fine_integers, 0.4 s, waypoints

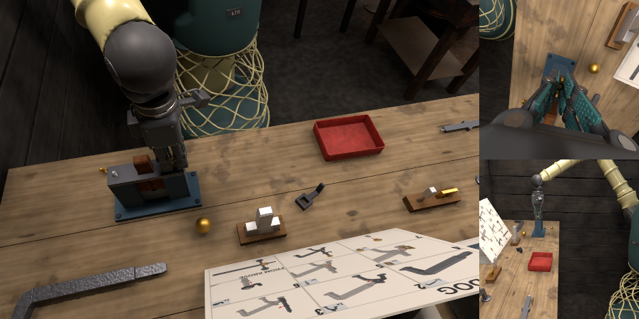R 722 -378 146, 0 0 -100, 97 -23 0, 12. Base. Camera 1058 -406 629, -48 25 -84, 43 90 1
72173,-37789,14622,24653,19468,20,1178,0,0,0

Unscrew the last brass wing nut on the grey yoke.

72193,-37822,14585,24652,19466,-2,2435,-2,2,0
